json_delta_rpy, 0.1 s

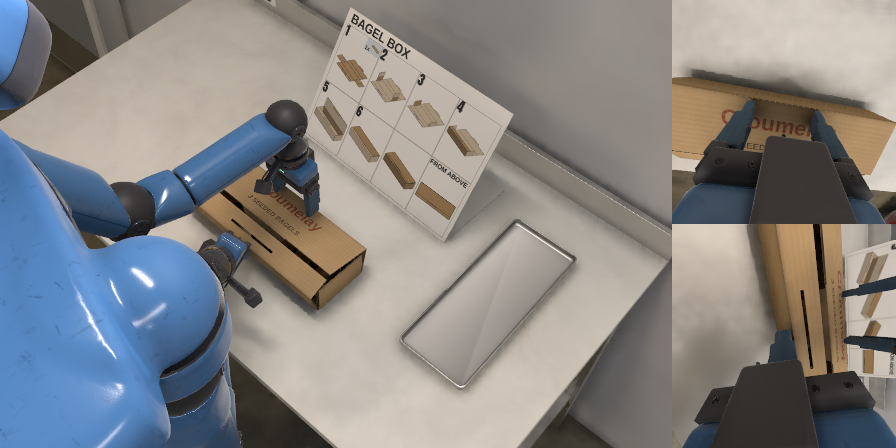R 448 131 64, 64 30 -71, 74 -1 67, 0. L 601 133 89, 6 0 -100, -2 -100 0, 80. Base. Camera -82 -586 1356, 44 39 -81, 67 -74 0

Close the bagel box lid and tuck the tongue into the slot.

{}
